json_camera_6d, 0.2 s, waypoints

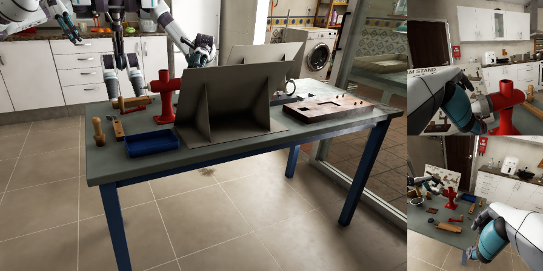R -565 -438 1111, 28 73 62, 38 51 -77, 46, tips 22 25 153, 34 91 155, 9 91 155. L -56 -235 1034, -36 92 -13, -35 0 94, 60, tips 22 -3 153, 21 -112 155, 8 -54 93. Base. Camera 1230, 1 -88 -47
{"right": {"position": [-0.565, -0.438, 1.111], "rotation": [0.883, -0.448, 0.136, 0.378, 0.512, -0.771], "gripper": 0.046, "thumb": [0.022, 0.025, 0.153], "index": [0.034, 0.091, 0.155], "middle": [0.009, 0.091, 0.155]}, "left": {"position": [-0.056, -0.235, 1.034], "rotation": [-0.862, -0.388, -0.326, -0.352, -0.004, 0.936], "gripper": 0.060, "thumb": [0.022, -0.003, 0.153], "index": [0.021, -0.112, 0.155], "middle": [0.008, -0.054, 0.093]}, "base": [0.000, 0.000, 0.000]}

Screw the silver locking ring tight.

{"right": {"position": [-0.565, -0.438, 1.111], "rotation": [0.885, -0.444, 0.141, 0.378, 0.509, -0.773], "gripper": 0.046, "thumb": [0.022, 0.025, 0.154], "index": [0.034, 0.091, 0.155], "middle": [0.009, 0.091, 0.155]}, "left": {"position": [-0.046, -0.256, 1.039], "rotation": [-0.861, -0.394, -0.322, -0.348, -0.006, 0.938], "gripper": 0.060, "thumb": [0.022, -0.003, 0.153], "index": [0.022, -0.112, 0.155], "middle": [0.008, -0.054, 0.093]}, "base": [0.000, -0.001, -0.001]}
